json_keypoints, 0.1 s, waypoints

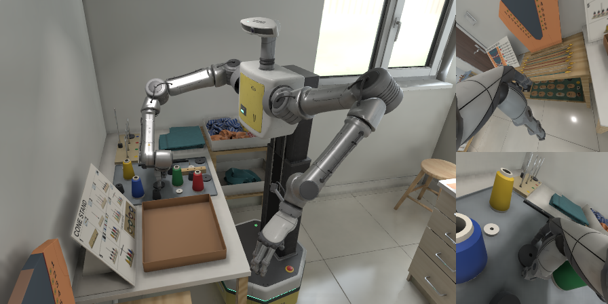R 531 -161 20, 10 -2 -99, -21 -98 0, 39, tips 12 12 134, 16 88 136, 7 47 80, -11 44 71. L 378 619 213, 0 0 -100, -92 -40 0, 104, tips 9 10 133, 25 -112 135, 6 -113 135, -11 -113 131. Base. Camera 784 1188 948, -37 -79 -49, -91 42 2
{"right": {"points": [518.6, -157.6, 139.2, 537.1, -131.6, 19.8, 524.6, -189.5, 19.9], "thumb": [12.3, 12.3, 134.4], "index": [16.3, 88.0, 135.6], "middle": [6.8, 47.4, 79.7], "ring": [-11.0, 43.9, 70.8]}, "left": {"points": [377.8, 619.1, 333.3, 321.0, 594.2, 213.4, 434.5, 643.4, 213.2], "thumb": [8.8, 10.0, 133.1], "index": [24.9, -112.4, 134.9], "middle": [6.5, -112.6, 135.3], "ring": [-11.4, -113.2, 131.3]}, "base": [0.0, 0.0, 0.000]}

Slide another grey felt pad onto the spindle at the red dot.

{"right": {"points": [518.2, -157.3, 139.6, 536.9, -133.4, 20.2, 524.8, -187.9, 20.5], "thumb": [12.2, 14.1, 133.9], "index": [16.8, 82.2, 135.1], "middle": [6.8, 47.4, 76.7], "ring": [-11.0, 43.9, 68.3]}, "left": {"points": [378.1, 618.6, 333.1, 321.0, 594.8, 213.0, 434.9, 643.2, 213.1]}}
